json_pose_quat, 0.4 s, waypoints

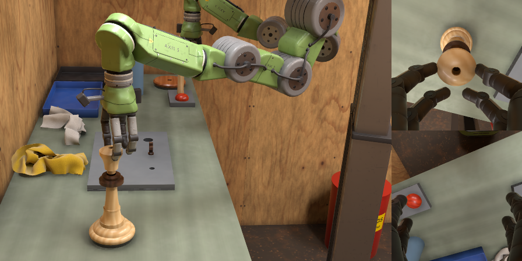R 504 -225 217, 0 0 -100, 0 100 0, 126, tips 18 -74 147, 18 74 147, -18 74 147, -18 -74 147. L 461 577 228, 0 0 -100, 60 -80 0, 46, tips 18 30 147, 18 -32 147, -18 -16 144, -18 16 143. Base. Camera 47 1624 735, 21 -90 -38, -97 -24 4
{"right": {"position": [0.504, -0.225, 0.217], "rotation": [0.001, 0.000, -1.000, 0.001], "gripper": 0.126, "thumb": [0.018, -0.074, 0.147], "index": [0.018, 0.074, 0.147], "middle": [-0.018, 0.074, 0.147], "ring": [-0.018, -0.074, 0.147]}, "left": {"position": [0.461, 0.577, 0.228], "rotation": [0.002, 0.948, 0.318, 0.001], "gripper": 0.046, "thumb": [0.018, 0.030, 0.147], "index": [0.018, -0.032, 0.147], "middle": [-0.018, -0.016, 0.144], "ring": [-0.018, 0.016, 0.143]}, "base": [0.000, 0.000, 0.000]}

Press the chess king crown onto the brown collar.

{"right": {"rotation": [0.000, 0.000, -1.000, 0.000]}, "left": {"position": [0.462, 0.575, 0.220], "gripper": 0.032, "thumb": [0.018, 0.019, 0.144], "index": [0.018, -0.016, 0.143]}}
